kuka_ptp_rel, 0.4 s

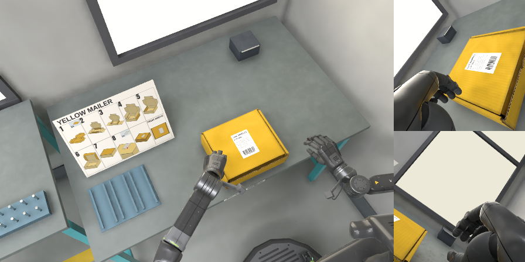R joints 31 66 -67 138 -43 -62 96, 434 -195 955, 78 11 -62, 61 8 79, 22, tips 15 28 125, 21 65 125, 3 66 125, -13 66 121, -27 68 109. L joints 88 57 -88 113 72 -48 22, 495 159 964, 10 -7 -99, -77 63 -12, 70, tips 15 -4 124, 21 -89 125, 4 -90 125, -12 -89 122, -28 -91 109. Torso joints 286. Base. Camera 113 383 2112, 44 -17 -88, -43 -90 -4

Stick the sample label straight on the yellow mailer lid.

R: PTP_REL {A1 0.09, A2 0.33, A3 0.06, A4 -0.04, A5 0.08, A6 0.75, A7 0.29}
R: GRIP(22.4)
L: PTP_REL {A1 -0.56, A2 6.54, A3 0.81, A4 3.10, A5 -0.40, A6 2.32, A7 0.40}
L: GRIP(70.0)
